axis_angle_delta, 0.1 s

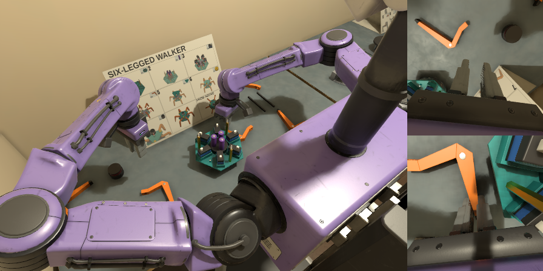R 453 -51 19, -6 14 -99, -34 93 16, 13. L 439 281 151, 0 1 -100, 95 33 0, 24. Base. Camera -47 360 745, 54 -35 -77, -56 -83 -2

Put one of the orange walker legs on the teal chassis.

right position: 0.0 0.0 -0.2; rotation: 0.86 0.29 0.42 0.2; gripper: 0.6
left position: 0.0 0.0 0.0
base: 0.0 0.0 0.0
